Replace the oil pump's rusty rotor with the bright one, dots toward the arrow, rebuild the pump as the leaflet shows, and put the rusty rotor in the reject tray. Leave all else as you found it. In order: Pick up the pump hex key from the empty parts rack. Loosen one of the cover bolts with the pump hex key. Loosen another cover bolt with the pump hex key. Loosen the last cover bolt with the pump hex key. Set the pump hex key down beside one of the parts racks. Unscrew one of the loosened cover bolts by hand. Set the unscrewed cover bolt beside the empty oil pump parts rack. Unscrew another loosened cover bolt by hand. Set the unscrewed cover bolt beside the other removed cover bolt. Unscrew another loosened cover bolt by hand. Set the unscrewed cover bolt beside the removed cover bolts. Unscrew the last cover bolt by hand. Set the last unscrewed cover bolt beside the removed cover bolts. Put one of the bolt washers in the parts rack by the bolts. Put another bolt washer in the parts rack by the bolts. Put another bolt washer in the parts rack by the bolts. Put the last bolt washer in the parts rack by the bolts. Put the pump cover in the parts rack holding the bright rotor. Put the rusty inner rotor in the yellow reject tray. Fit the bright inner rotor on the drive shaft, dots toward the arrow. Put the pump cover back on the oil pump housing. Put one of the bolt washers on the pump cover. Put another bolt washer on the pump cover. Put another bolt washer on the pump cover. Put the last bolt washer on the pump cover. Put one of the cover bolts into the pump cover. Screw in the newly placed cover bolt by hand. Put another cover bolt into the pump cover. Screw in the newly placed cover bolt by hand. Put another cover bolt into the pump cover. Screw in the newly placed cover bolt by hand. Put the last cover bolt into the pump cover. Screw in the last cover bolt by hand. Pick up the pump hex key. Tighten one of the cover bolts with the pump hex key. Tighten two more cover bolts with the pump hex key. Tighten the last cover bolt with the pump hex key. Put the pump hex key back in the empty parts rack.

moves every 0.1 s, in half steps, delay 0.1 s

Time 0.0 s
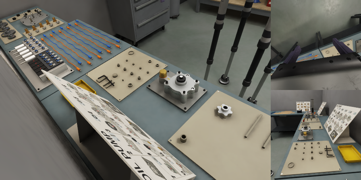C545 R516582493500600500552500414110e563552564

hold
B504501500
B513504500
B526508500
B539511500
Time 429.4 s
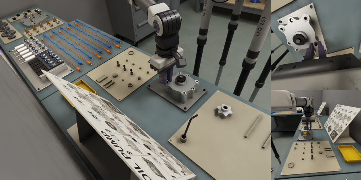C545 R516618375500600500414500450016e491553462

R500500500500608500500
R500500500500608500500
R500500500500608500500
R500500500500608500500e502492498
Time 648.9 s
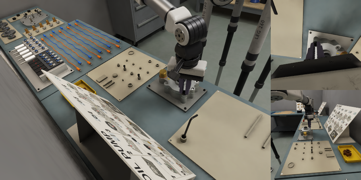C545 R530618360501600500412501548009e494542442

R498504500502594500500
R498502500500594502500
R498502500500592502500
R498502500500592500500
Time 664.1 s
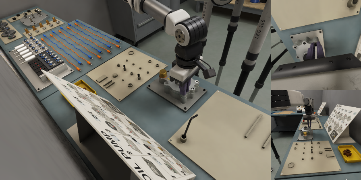C545 R530618360501600501423501436009e491552442

R498500500500608502500
R498500500500606500500
R498500500500606500500
R498502500500608500500
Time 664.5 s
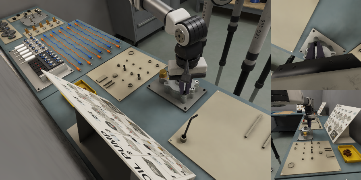C545 R530618360501600500401501511009e492548442

R498502500502608500500
R498502500502608500500
R498502500500608502500
R498502500500606502500e506482498
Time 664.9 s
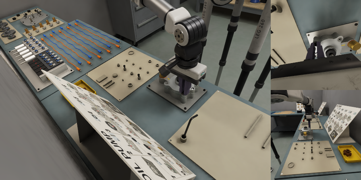C545 R530618361501600500439501580009e493544442

R498502500502606500500
R498502500502608500500
R498502500500604502500
R498502500500586502500
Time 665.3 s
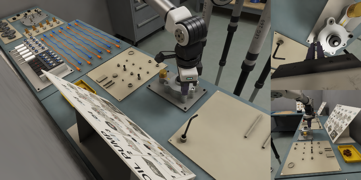C545 R530618361501600500515500599009e494540442

R498502500500566500500
R498502500500536500500
R498502500500512500500
hold
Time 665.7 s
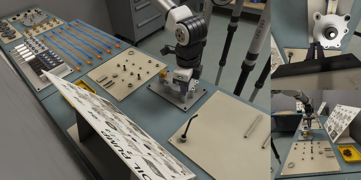C545 R530618361500600499552501585009e496536441

hold
R498502500500500500507
hold
hold
hold
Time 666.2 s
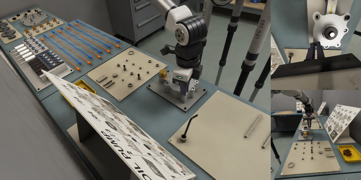C545 R530618361501600499553500585009e496536441

hold
hold
R500500500500486500500
R500500500500462500500
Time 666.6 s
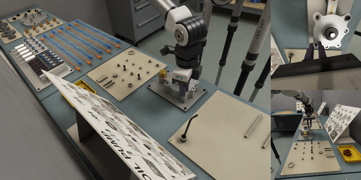C545 R529619361500600499552500586016e496536441

R500500500500436500500
R500500500500412500500
R500500500500398500500
R500500500500394500500e492530502
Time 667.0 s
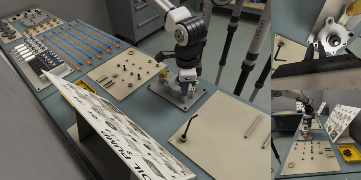C545 R529619361501600500500500600016e495539442

R500500500500394500500
R500500500500394500500
R500500500498394500500
R500500500498394500500
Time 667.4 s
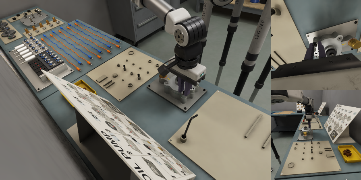C545 R529619360501600500428501570016e493544442

R500500500500394500500
R500500500500392500500
R500500500500392500500
R500500500498394500500
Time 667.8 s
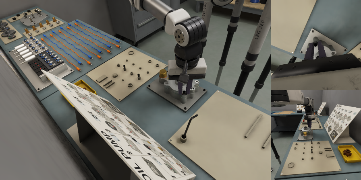C545 R529619360501600501400501496016e492548442

R500500500500394500500
R500500500500394500500
R500500500500394500500
R500500500500394500500
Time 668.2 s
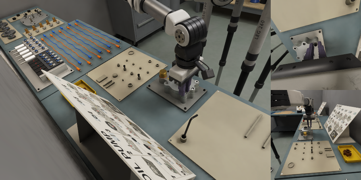C545 R529619360500600501433501426016e492552442

R500500500500394500500
R500502500500394500500
R500502500500394500500
R500500500500394500500
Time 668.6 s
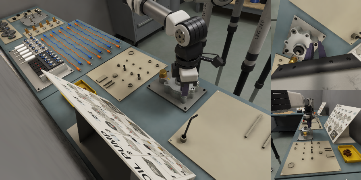C545 R530619360500600501507501400016e491555442

R500500500500394500500
R500500500500392500500
R500500500500392500500
R500500500500394500500e498518502
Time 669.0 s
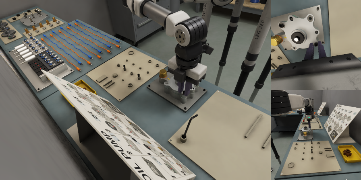C545 R530619361499600500577500436016e491557442

R500500500500406500500
R500500500500424500500
R500500500500450500500
R500500500500478500500
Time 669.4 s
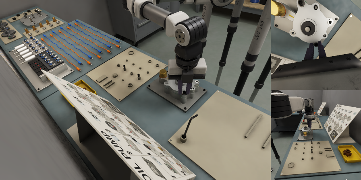C545 R529619361500600500600500495016e491560442

hold
hold
R500500500500500500494
hold
hold
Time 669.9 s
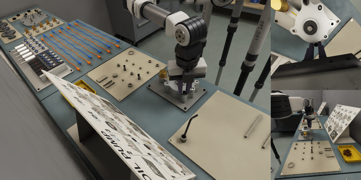C545 R529619361500600500600500500015e491560442

R498500500500500500497
hold
R498500500500500500497
R498500500500506502500
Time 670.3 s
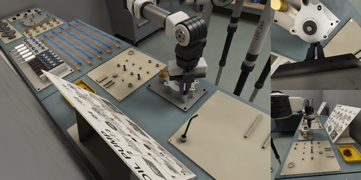C545 R530619361500600500600500501009e491560442

R498500500500526502500
R498500500500550500500
R498500500500576500500
R498500500500598500500
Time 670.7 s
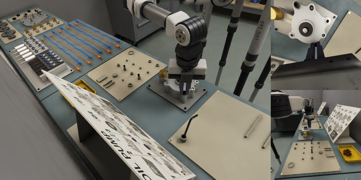C545 R530619361500600500597500475009e491560442

R498500500500606500500
R498500500500608500500
R498500500500608500500e500492498
R498498500502608500500
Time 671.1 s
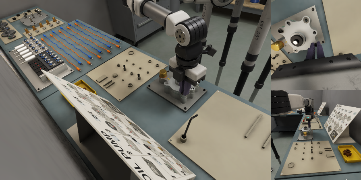C545 R530619360500600500551500414009e491557442

R498498500502610500500
R498500500500610502500
R498500500500608502500
R498500500500608500500
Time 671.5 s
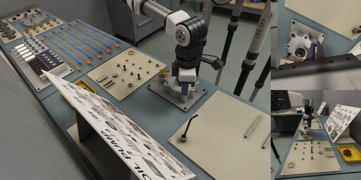C545 R530619360500600500473500404009e491555442

R498500500500608500500
R498500500500606500500
R498500500500606500500
R498500500500608500500
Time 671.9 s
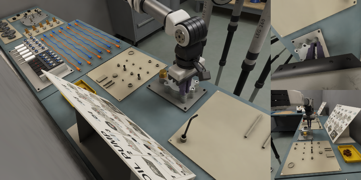C545 R530619360501600500412501453009e491552442

R498500500502608500500
R498500500502608502500
R498500500500608502500
R498500500500606500500
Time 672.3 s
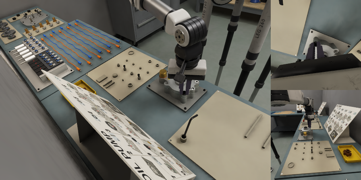C545 R530619360501600500405501531009e492548442

R498500500500606500500
R498500500500608500500
R498500500502608500500
R500500500502608500500
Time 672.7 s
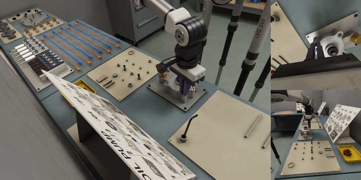C545 R530619361501600499456501590009e493544442

R500500500500606502500
R500500500500602502500
R500500500500586500500e508486500
R500500500500566500500
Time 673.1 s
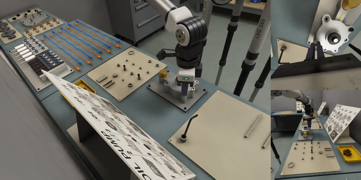C545 R530619361500600499532501595009e495538441

R500500500500536500500
hold
hold
R500500500500500500506
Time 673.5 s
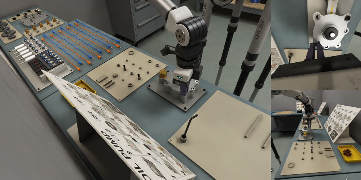C545 R530619361500600499552501585009e496537441

hold
hold
hold
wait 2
R500500500500496500500
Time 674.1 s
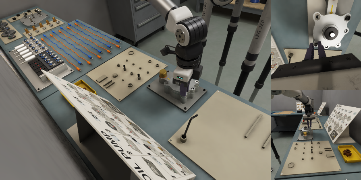C545 R530619361500600499552501585015e496537441

R500500500500476500500
R498500500500450500500
R498500500500424500500
R500500500500404500500
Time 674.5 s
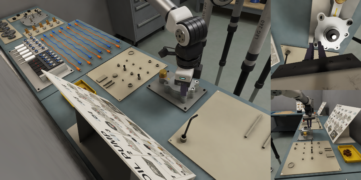C545 R530619361500600499535501594015e495538441

R500500500500394500500
R500500500500394500500
R500500500500394500500
R500500500500394500500
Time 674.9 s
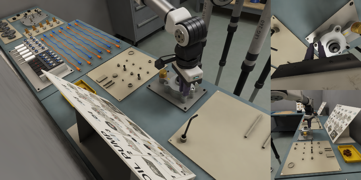C545 R529619361501600500461501592015e494543442

R500500500500394500500
R500500500500394500500e494526500
R500500500500392500500
R500500500500392500500
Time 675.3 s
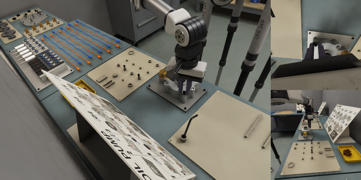C545 R529619361501600500407501536015e492547442

R500500500500394500500
R500500500500394500500
R500500500500394500500
R500500500500394500500
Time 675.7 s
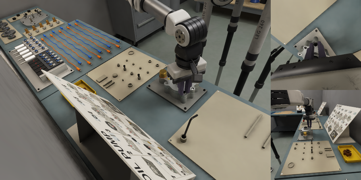C545 R529619360500600501409501458015e492551442

R500500500500394500500
R500500500500394498500
R500500500500394498500
R500502500500394500500
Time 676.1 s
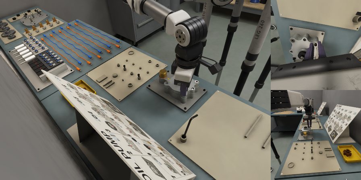C545 R530619360500600501467501405015e491554442

R500502500500392500500
R500500498500392500500
R500500498498394500500
R500500500498394500500
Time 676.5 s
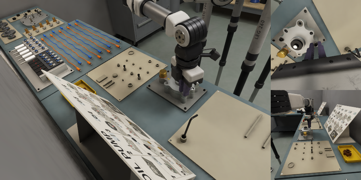C545 R530619360500600501546500411015e491557442

R500500502500394500500e498516500
R500500500500398500500
R500502500500414500500
R502502500500434500500
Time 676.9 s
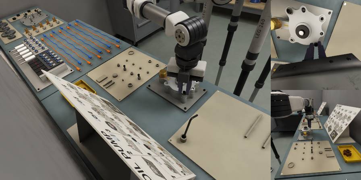C545 R530619360500600499595500470015e490559442

R502500500500464500500
hold
hold
R500500500500500502495
